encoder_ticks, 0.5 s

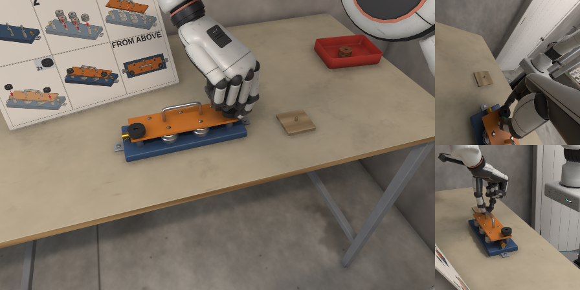R joints -19 51 57 -61 139 114, 623 143 75, 0 0 -100, -85 -53 0, 16, tips 21 40 177, 22 92 177, 9 64 89, -14 60 80, -31 59 73. Torso joints 465. Camera 139 359 507, 65 -25 -72, -36 -93 0
1830,2630,2694,1354,3627,3347,16,21,40,177,22,92,177,9,64,89,-14,60,80,-31,59,73,465

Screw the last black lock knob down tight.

1831,2630,2695,1354,3628,3352,22,20,37,177,22,96,178,9,63,90,-15,60,79,-30,59,73,465
